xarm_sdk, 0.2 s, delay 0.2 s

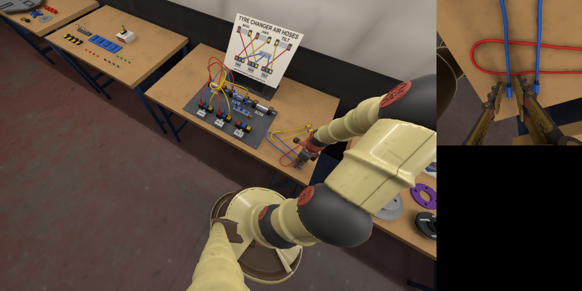R 378 -218 23, -9 -13 -99, 76 -64 1, 25. Base. Camera 35 200 856, 41 8 -91, 18 -98 0
arm.set_servo_cartesian([377.9, -218.2, 23.0, 179.3, 8.8, 49.8])
arm.set_gripper_position(159)
base.move(0.0, 0.0, 0.0)

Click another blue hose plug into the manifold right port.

arm.set_servo_cartesian([377.9, -218.0, 21.5, 179.5, 8.9, 49.9])
arm.set_gripper_position(0)
base.move(0.2, -0.1, 0.0)
